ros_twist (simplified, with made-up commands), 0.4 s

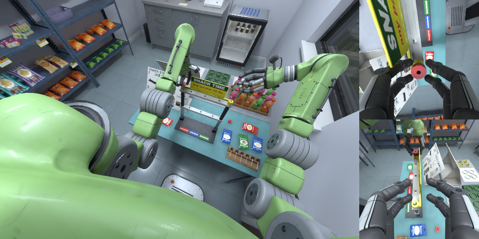R 621 -69 520, 2 82 -57, 100 -2 1, 30, tips 19 -23 146, 18 23 147, -18 23 147, -18 -23 147. L 606 228 419, 0 0 -100, -98 18 0, 23, tips 19 20 147, 18 -19 147, -18 -20 147, -18 20 147. Base. Camera 98 27 920, 47 21 -86, 40 -92 0

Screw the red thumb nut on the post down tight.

right_twist: {linear: {x: 0.000, y: 0.000, z: 0.000}, angular: {x: 0.00, y: 0.00, z: 0.00}}
right_gripper: {position: 0.030}
right_thumb: {thumb_x: 0.000, thumb_y: 0.000, thumb_z: 0.000}
right_index: {index_x: 0.000, index_y: 0.000, index_z: 0.000}
right_middle: {middle_x: 0.000, middle_y: 0.000, middle_z: 0.000}
right_ring: {ring_x: 0.000, ring_y: 0.000, ring_z: 0.000}
left_twist: {linear: {x: 0.001, y: 0.001, z: -0.002}, angular: {x: 0.00, y: 0.00, z: 1.47}}
left_gripper: {position: 0.023}
left_thumb: {thumb_x: 0.000, thumb_y: 0.000, thumb_z: 0.000}
left_index: {index_x: 0.000, index_y: 0.000, index_z: 0.000}
left_middle: {middle_x: 0.000, middle_y: 0.000, middle_z: 0.000}
left_ring: {ring_x: 0.000, ring_y: 0.000, ring_z: 0.000}
cmd_vel: {linear: {x: 0.000, y: 0.000}, angular: {z: 0.000}}
